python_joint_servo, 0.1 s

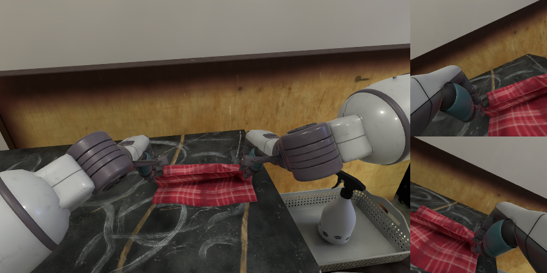R joints 126 34 -106 131 -156 84 -67, 669 32 817, 31 17 -94, 95 -6 30, 0, tips 22 50 154, 31 64 155, 6 60 154. L joints 60 67 -32 130 31 -60 62, 700 284 812, 30 -16 -94, -95 -6 -30, 0, tips 20 -49 154, 25 -65 155, 9 -56 79. Torso joints 288. Camera 159 195 1228, 86 -9 -50, -12 -99 -3
right.servo_j([2.205, 0.590, -1.858, 2.280, -2.728, 1.466, -1.163])
right.gripper.move(0.000)
right.move_thumb(0.022, 0.050, 0.154)
right.move_index(0.031, 0.064, 0.155)
right.move_middle(0.006, 0.060, 0.154)
left.servo_j([1.055, 1.166, -0.551, 2.264, 0.538, -1.042, 1.089])
left.gripper.move(0.000)
left.move_thumb(0.020, -0.049, 0.154)
left.move_index(0.025, -0.065, 0.155)
left.move_middle(0.009, -0.056, 0.079)
torso.move(0.288)

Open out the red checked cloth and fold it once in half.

right.servo_j([2.191, 0.590, -1.865, 2.292, -2.734, 1.475, -1.153])
right.move_thumb(0.025, 0.082, 0.140)
right.move_index(0.028, 0.042, 0.146)
right.move_middle(0.007, 0.051, 0.150)
left.servo_j([1.033, 1.177, -0.551, 2.269, 0.533, -1.015, 1.088])
left.move_thumb(0.025, -0.081, 0.141)
left.move_index(0.031, -0.034, 0.142)
